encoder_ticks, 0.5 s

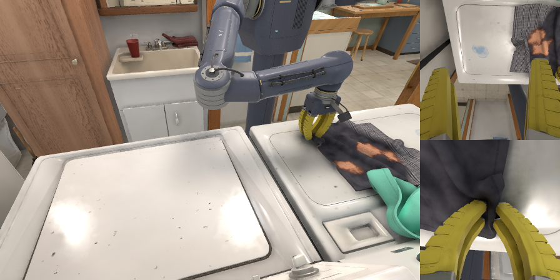R joints 65 38 -76 119 -150 120 48, 483 -158 9, 0 0 -100, -20 -98 0, 12. L joints 101 24 -86 68 142 -127 86, 710 174 286, 0 0 -100, -8 -100 0, 110. Camera 901 -733 497, -70 32 -63, 42 91 -1
2785,2478,1178,3398,346,3417,2588,12,3202,2320,1068,2819,3661,602,3024,110

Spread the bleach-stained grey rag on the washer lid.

2785,2476,1178,3398,345,3417,2590,6,3202,2320,1068,2819,3661,602,3024,110
